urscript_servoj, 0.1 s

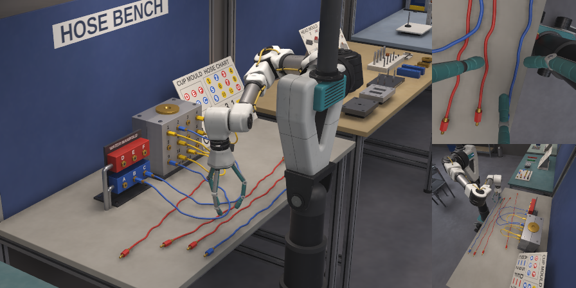R joints 79 29 -111 136 69 -79 -53, 303 -17 88, -8 -2 -100, -96 28 7, 60, tips 0 -37 200, 31 18 199, -32 18 199. Torso joints 500. Base. Camera -831 1565 1159, 54 -74 -40, -80 -60 0
servoj([1.3795, 0.5092, -1.9358, 2.3823, 1.2011, -1.3865, -0.9282])
rq_move(167)
set_thumb([0.000, -0.037, 0.200])
set_index([0.031, 0.018, 0.199])
set_middle([-0.032, 0.018, 0.199])
set_torso([0.500])
set_base([0.000, 0.000, 0.0000])

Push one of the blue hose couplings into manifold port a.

servoj([1.3356, 0.4406, -1.9153, 2.3537, 1.1626, -1.2826, -1.0845])
set_base([0.000, 0.000, 0.0002])
